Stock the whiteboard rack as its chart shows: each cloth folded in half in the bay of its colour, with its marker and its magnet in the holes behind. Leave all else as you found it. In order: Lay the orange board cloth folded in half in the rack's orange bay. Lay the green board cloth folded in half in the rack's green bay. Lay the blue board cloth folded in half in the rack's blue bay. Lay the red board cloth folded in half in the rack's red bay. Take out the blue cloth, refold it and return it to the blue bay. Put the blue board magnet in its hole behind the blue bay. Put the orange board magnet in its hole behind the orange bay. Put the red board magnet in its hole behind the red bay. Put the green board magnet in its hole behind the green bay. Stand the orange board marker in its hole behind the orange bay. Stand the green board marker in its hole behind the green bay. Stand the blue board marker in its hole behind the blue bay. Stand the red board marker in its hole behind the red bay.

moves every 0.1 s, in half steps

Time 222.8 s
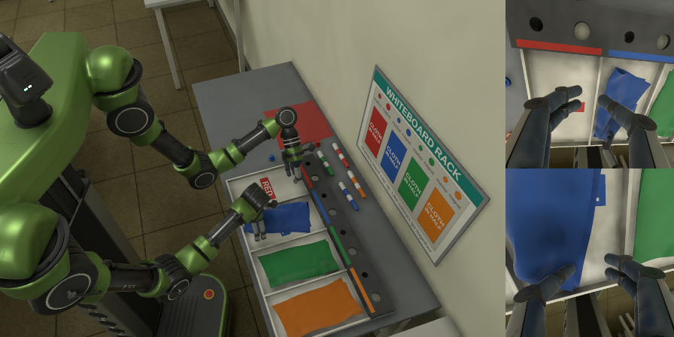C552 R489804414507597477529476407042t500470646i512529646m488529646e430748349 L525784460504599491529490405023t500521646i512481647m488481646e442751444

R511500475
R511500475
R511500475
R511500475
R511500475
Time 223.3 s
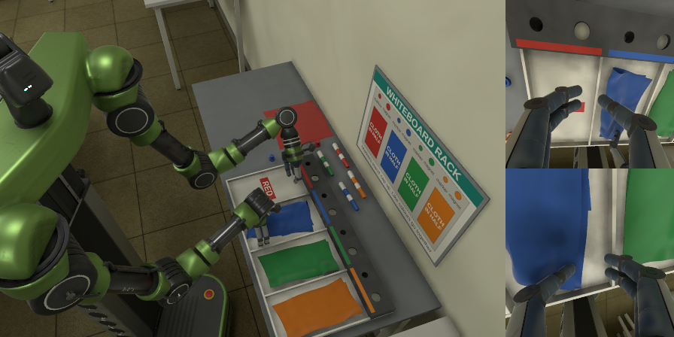C552 R492804409507597477529476407042t500470646i512529646m488529646e430749347 L525784460504599491529490405023t500521646i512481647m488481646e442751444

R511500475
R510500476
R511500477
R510500480
R508500484
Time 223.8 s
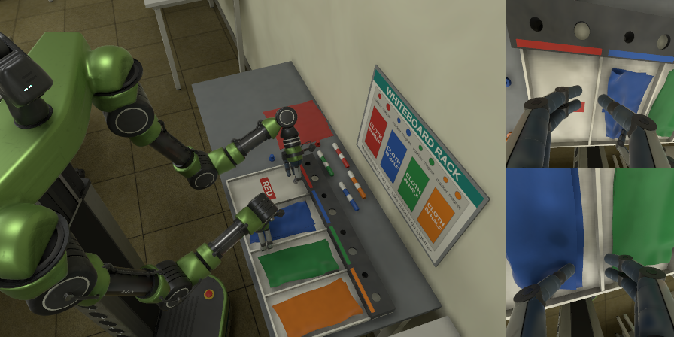C552 R494804404507597477529476407042t500470645i512529646m488529646e430750345 L525784460504599491529490405023t500521646i512481647m488481646e442751444

R506500488
hold
Rt500499500
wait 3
R499496498t500496500i500503500m500502500 L505496496t500508500i500492500m500492500
R499490498 L514496492502500499500t500512500i500488500m500487500
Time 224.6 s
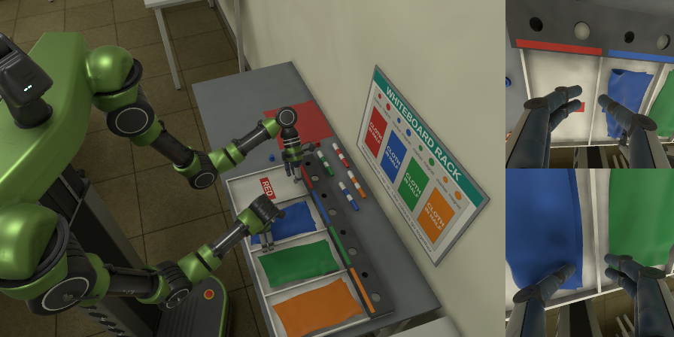C552 R495804403507597477529476407043t500469645i512530646m488530646e431750344 L525784460504599491529490405025t500522646i512479647m488480647e443751444

R499482498t500496500i500502500m500502500 L527496486503500498500i500489500
R500472500t500499500 L538496477506500498500m500493500
R502466499 L551494468506500498500
R503462500t500501500 L559494462508500497500
R507460500 L561496455508500497500
